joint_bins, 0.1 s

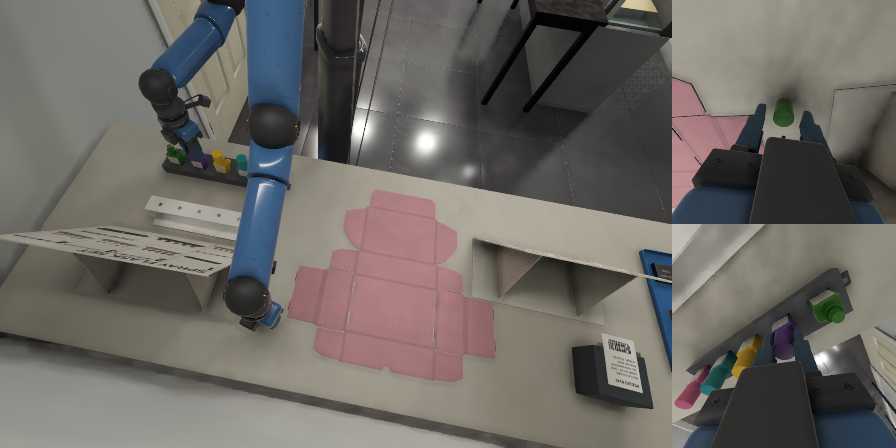R joints -51 18 72 0 -90 14, 373 146 96, 0 0 -100, 61 -80 0, 28. L joints 64 24 52 0 -76 -19, 292 649 39, 0 0 -100, 71 -71 0, 50. Torso joints 845. Base. Camera 214 814 827, -19 -40 -90, -94 33 6

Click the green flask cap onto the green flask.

128 129 125 128 130 128 51 128 130 122 128 132 128 136 128 128 128 128
